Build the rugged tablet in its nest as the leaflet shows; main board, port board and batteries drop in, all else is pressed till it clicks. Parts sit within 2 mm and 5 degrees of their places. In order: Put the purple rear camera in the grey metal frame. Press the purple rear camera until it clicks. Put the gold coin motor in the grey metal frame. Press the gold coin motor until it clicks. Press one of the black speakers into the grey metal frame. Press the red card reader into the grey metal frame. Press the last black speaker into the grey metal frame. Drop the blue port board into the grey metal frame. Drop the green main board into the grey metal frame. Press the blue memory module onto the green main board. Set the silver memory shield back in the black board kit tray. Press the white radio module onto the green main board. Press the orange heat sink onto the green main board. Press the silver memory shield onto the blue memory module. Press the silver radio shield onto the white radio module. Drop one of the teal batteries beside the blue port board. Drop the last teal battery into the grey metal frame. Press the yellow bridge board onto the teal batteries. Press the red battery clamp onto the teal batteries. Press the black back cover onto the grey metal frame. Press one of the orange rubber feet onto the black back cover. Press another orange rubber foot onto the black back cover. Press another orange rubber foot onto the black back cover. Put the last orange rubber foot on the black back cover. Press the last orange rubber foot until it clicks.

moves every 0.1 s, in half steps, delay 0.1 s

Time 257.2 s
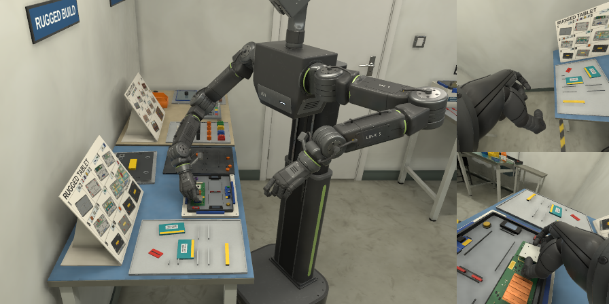C527 R477710559539592502505500400016t514518591i514558592m506537555r491536549l482534544e478640646 L538640466483595526585500553030t513490591i513431592m505463562r492467556l482468549e636582486

Rm500500502
hold
hold
R500504503
R498510501498502501500
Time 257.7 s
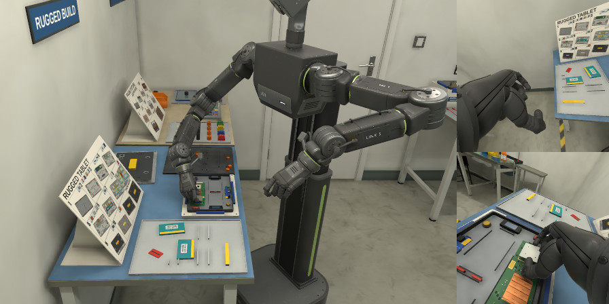C527 R477710559539592502505500400017t514518591i514558592m506537557r492535550l482534545e478640646 L538640466483595526585500553030t513490591i513431592m505463562r492467556l482468549e636582486

R498516501
R500516500
R500514500
R501510502
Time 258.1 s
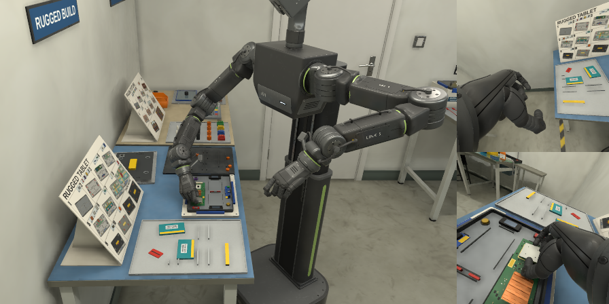C527 R477713559538592501504499400017t514518591i514558592m506537557r492535550l482534545e479641645 L538640466483595526585500553030t513490591i513431592m505463562r492467556l482468549e636582486

R500506503
R500504503
hold
R500502503
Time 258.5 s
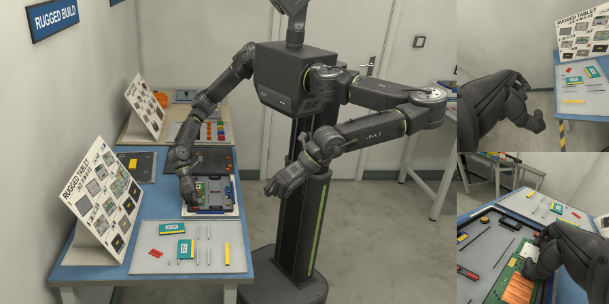C527 R477713559538592501504499400017t514518591i514558592m506537557r492535550l482534545e479641645 L538640466483595526585500553030t513490591i513431592m505463562r492467556l482468549e636582486

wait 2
Ri500498499
Rt500500499i500500501
Rt500499500i500501500
Rt500498500i500502500
Rt499497500i499503500
R501500502t499496500i500504500
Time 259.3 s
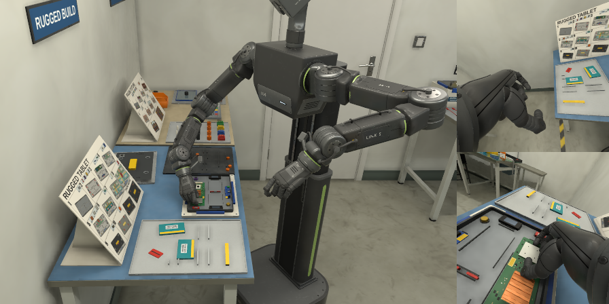C527 R477714559538592501504500400018t515517591i514559592m506537557r492535550l482534545e479641644 L538640466483595526585500553030t513490591i513431592m505463562r492467556l482468549e636582486

Rt499495500i500503500
Rt499496500i500502500
Rt499497500
hold
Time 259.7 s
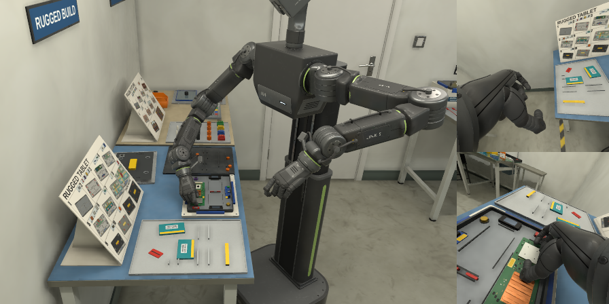C527 R477714559538592501504500400024t514513591i514562592m506537557r492535550l482534545e479641644 L538640466483595526585500553030t513490591i513431592m505463562r492467556l482468549e636582486

R501494504t499498500
R501488504
R501476507499498498500t499498500i500501500
R499464514499492498500t500501500i500502500m500500502r500500502l500500501
R496458529499480498500t500503500m500500504r500499503l500499503
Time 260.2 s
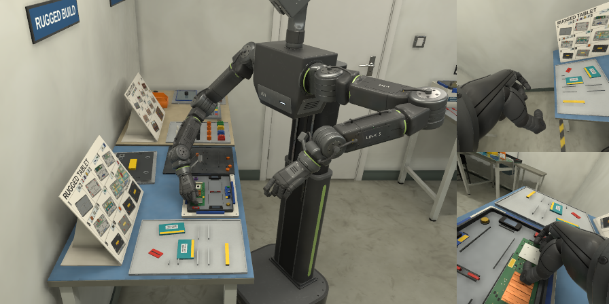C527 R477712559539592501504500400026t513511591i514563592m506537557r492535550l482534545e478640646 L538640466483595526585500553030t513490591i513431592m505463562r492467556l482468549e636582486

R492460549500466497500m500500504r500499504l500499503
R487468571500450497500m500500503l500499502e475470513
R481480586502438496500l500500501
R477488600502428496500m500500501r500500501l500500501
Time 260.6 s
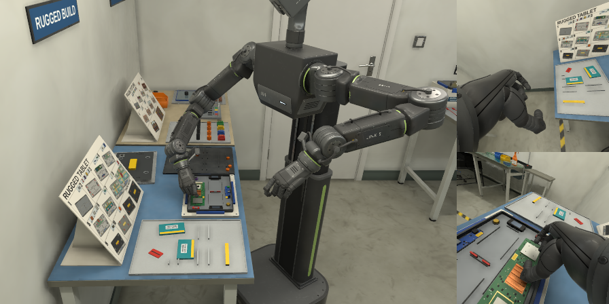C527 R475706567538592508522500402024t513514591i514564592m506537561r492534554l482533548e475636649 L538640466483595526585500553030t513490591i513431592m505463562r492467556l482468549e636582486

R476494604502424496500r500500501
R478496607503422495500e471470488
R480498606503422495500l501500501e465462483
R480500606505422496500e460456481
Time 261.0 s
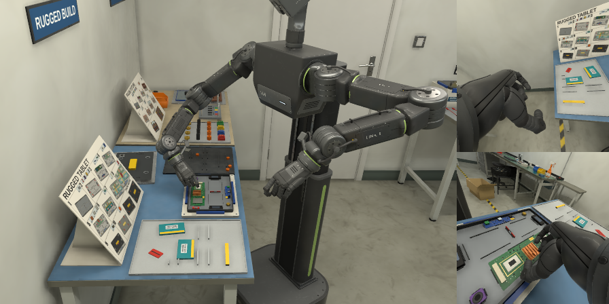C527 R472705583534591523557500418024t513514591i514564592m506537562r492534555l482533549e471632648 L538640466483595526585500553030t513490591i513431592m505463562r492467556l482468549e636582486

R481500608505422496500e462454483
R482500609504422499500e459448482
R482500612506420498500e459440482
R482500612506420498500e460436481
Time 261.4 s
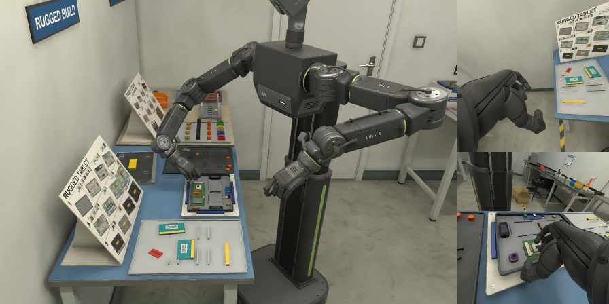C527 R469706599522591536585500447024t513514591i514564592m506537562r492534555l482533550e465624646 L538640466483595526585500553030t513490591i513431592m505463562r492467556l482468549e636582486

R480498613506422498500e465438483
R479496615506422498500e470442489
R479496615507422499500e476448497
R479496615506422500500e481456505
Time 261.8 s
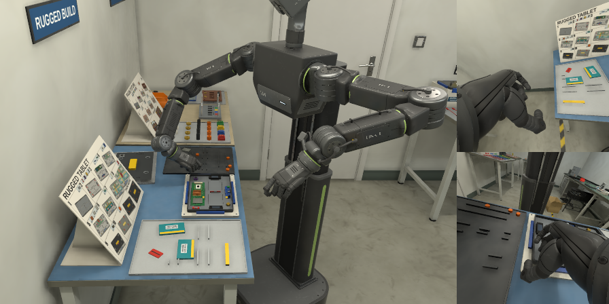C527 R465706616506590544599500486024t513514591i514564592m506537562r492534555l482533550e460615645 L538640466483595526585500553030t513490591i513431592m505463562r492467556l482468549e636582486

R482498615506422500500e487464516
R483498614506422500500e493468526
R486498614506422500500e497472534
R486498614506422500500e501474541
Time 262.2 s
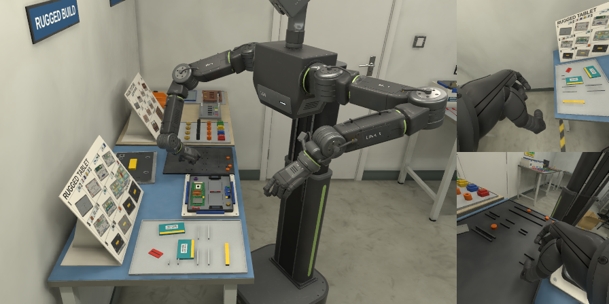C527 R462705633487588545597500526024t513514591i514564592m506537562r492534555l482533550e459610649 L538640466483595526585500553030t513490591i513431592m505463562r492467556l482468549e636582486

R485500615505422503500e502474543
R483500616505422503500
R481500618504422505500
R485500612503424503500
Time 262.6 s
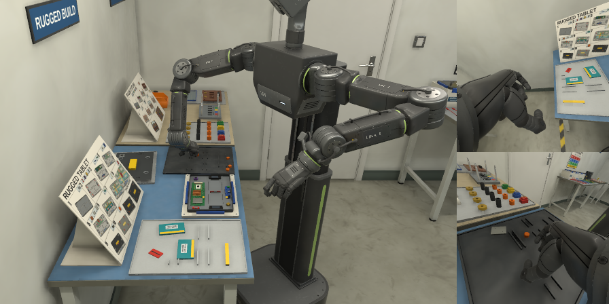C527 R458705650469587538578501562024t513514591i514564592m506537562r492534555l482533550e459606656 L538640466483595526585500553030t513490591i513431592m505463562r492467556l482468549e636582486

R487500603503430503500
R491502586501440502500e522488560
R491506567501452502500e525500555
R495508546501466502500e525510545
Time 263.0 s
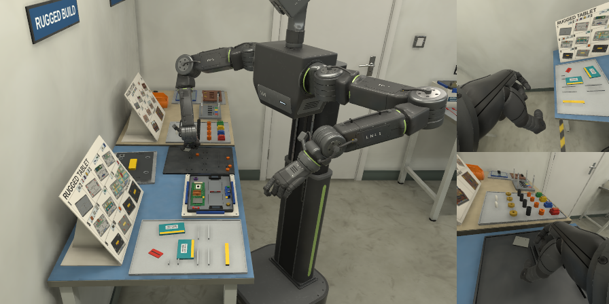C527 R455706665456586525551501586024t513514591i514564592m506537562r492534555l482533550e462604665 L538640466483595526585500553030t513490591i513431592m505463562r492467556l482468549e636582486

R496510529501478502500e519514529
R499508517e513510518
Re508508509
hold
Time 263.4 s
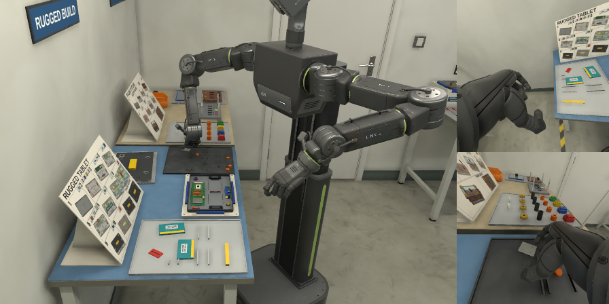C527 R455707670453586521541500591024t513514591i514564592m506537562r492534555l482533550e465605669 L538640466483595526585500553030t513490591i513431592m505463562r492467556l482468549e636582486

hold
hold
R503500500
hold
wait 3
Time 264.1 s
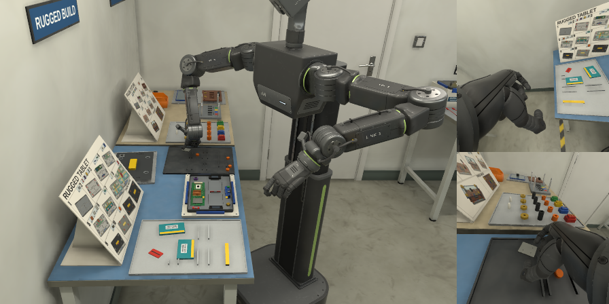C527 R455707670453586520540500592024t513514591i514564592m506537562r492534555l482533550e465605670 L538640466483595526585500553030t513490591i513431592m505463562r492467556l482468549e636582486

hold
R502500499
hold
hold
R501500502
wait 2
R500506513
R500512521e509508511
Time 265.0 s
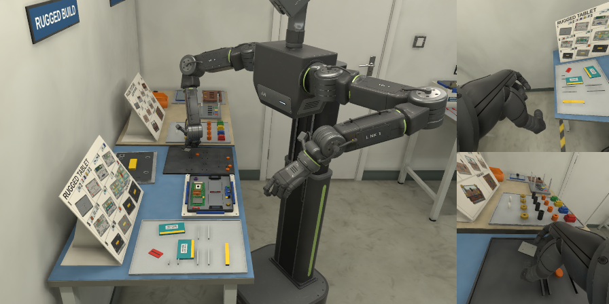C527 R455708669453586520540500592024t513514591i514564592m506537562r492534555l482533550e465606669 L538640466483595526585500553030t513490591i513431592m505463562r492467556l482468549e636582486

R498524535500498500500e515516518
R496530542e520522520
R496534535e519524516
R497534524
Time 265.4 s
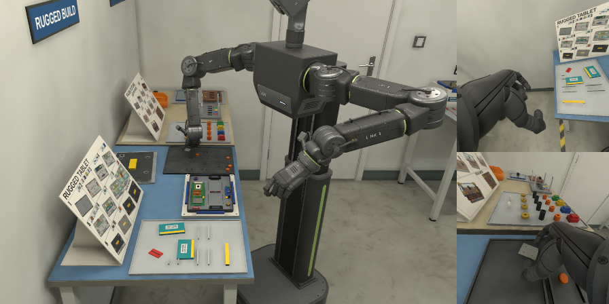C527 R454711674453586520540500592024t513514591i514564592m506537562r492534555l482533550e467608672 L538640466483595526585500553030t513490591i513431592m505463562r492467556l482468549e636582486

R500530513
R501522504
R501514502
hold
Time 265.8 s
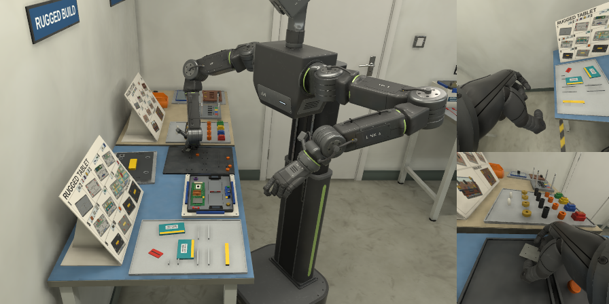C527 R454716676453586520540500592024t513514591i514564592m506537562r492534555l482533550e468611671 L538640466483595526585500553030t513490591i513431592m505463562r492467556l482468549e636582486

hold
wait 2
R500502500
R498504501t500503500i500497500
Rt500505500i500495500
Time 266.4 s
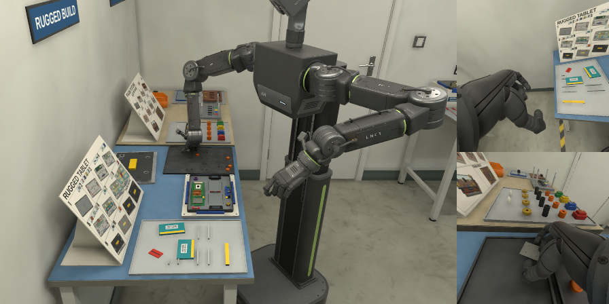C527 R454716676453586520540500592024t513514591i514564592m506537562r492534555l482533550e468612671 L538640466483595526585500553030t513490591i513431592m505463562r492467556l482468549e636582486

hold
Rt500503500i500495500
Rt500502500i500495500
Ri500495500
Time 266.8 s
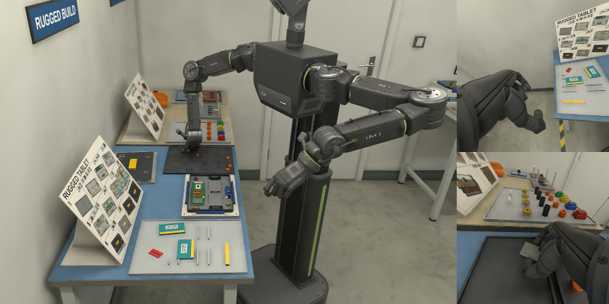C527 R454716676453586520539500592017t514518590i514558591m506537562r492534555l482533550e468612671 L538640466483595526585500553030t513490591i513431592m505463562r492467556l482468549e636582486

Rt500503500i500495500
Rt499500500i500499500
Rt500503499i501497499m500500499r500500499l500500499
Rt500504499m500500497r500500497l500500498
Rt500505499i501496499
R501498504m500500497l500500498
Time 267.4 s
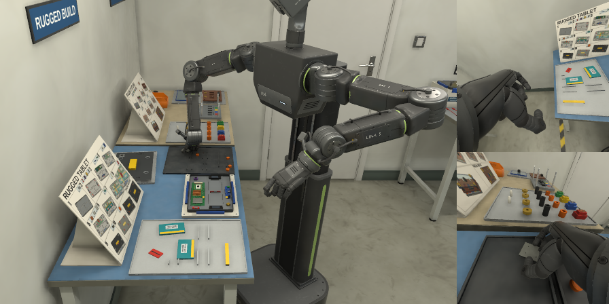C527 R454717676453586520539500592015t515519591i515557592m506537560r492534553l482533548e468612671 L538640466483595526585500553030t513490591i513431592m505463562r492467556l482468549e636582486

R501492504m500500497r500500498l500500498
R500484503
R502472499500504500500t499502499m500500497r500500498l500500498
R502462493500508500500t499501499i500496498m500500499r500501498l500501499
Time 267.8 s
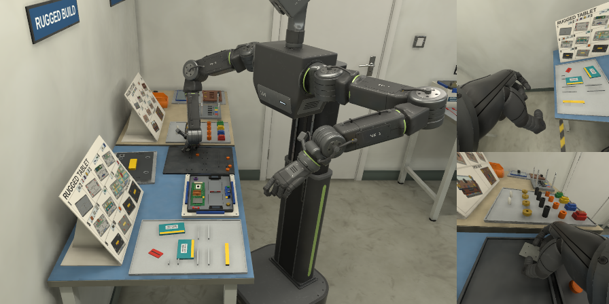C527 R453715676453586520540500592015t514520591i515557592m506537556r492534551l482533546e468611672 L538640466483595526585500553030t513490591i513431592m505463562r492467556l482468549e636582486

R506456485500520500500t500501499r500501499
R506458476500530500500m500500501
R509464467500544500500
R508472459500554500500
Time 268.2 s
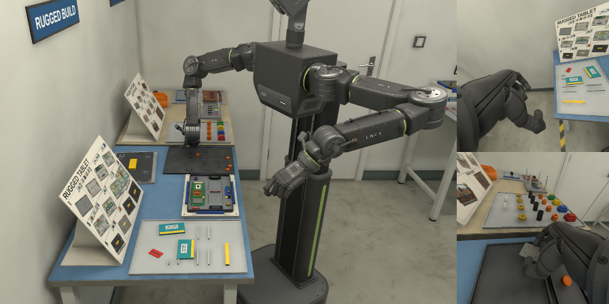C527 R454708673456586526551500586015t514519591i514557592m506537556r492534550l482534546e468607674 L538640466483595526585500553030t513490591i513431592m505463562r492467556l482468549e636582486

R508480454500560500500t500502499i501496499
R508486451500564500500t500503499i501495499e480504464
R509492448500564500500i501495498m500500499r500501499l500500499e478506458
R509496448500564500500e478506456
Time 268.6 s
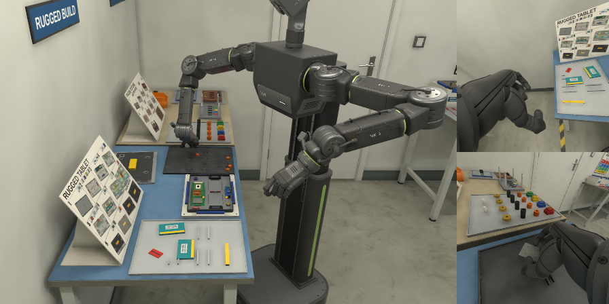C527 R456706667466586539576501565015t515519591i515557592m506537557r492535550l482534545e465607669 L538640466483595526585500553030t513490591i513431592m505463562r492467556l482468549e636582486

R509498448500564500500t499503498e482508460
R508498451500564500500m500500499r500500499e485508463
R508498451499566498500e485504463
R506498451499566498500t499502499i500496499e486504465
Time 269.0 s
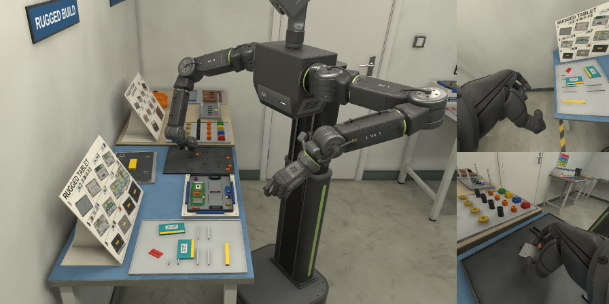C527 R458706659481586548593500536015t514520591i515557592m506537555r492535549l482534545e463608663 L538640466483595526585500553030t513490591i513431592m505463562r492467556l482468549e636582486

R506500451499566498500m500500501r500500501
R507500452500564500500t500502499e493508477
R507500452500564500500t500501499l501500501e495506478
R507500452500564500500m500500501e497506484
